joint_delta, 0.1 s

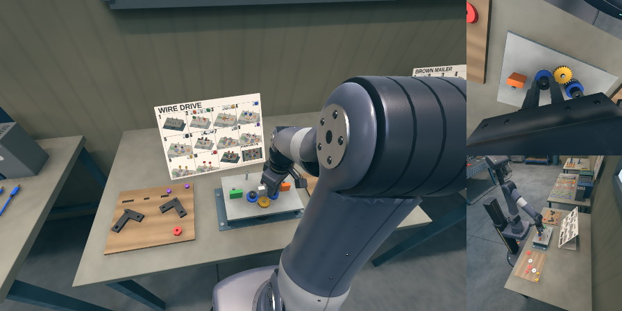R joints 11 15 111 0 53 131, 374 -57 115, 0 0 -100, -61 79 0, 22. Torso joints 500. Base. Head -10 46. Camera 20 140 677, 69 -12 -72, -17 -99 0

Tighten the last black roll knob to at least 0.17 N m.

R499500499496501502478
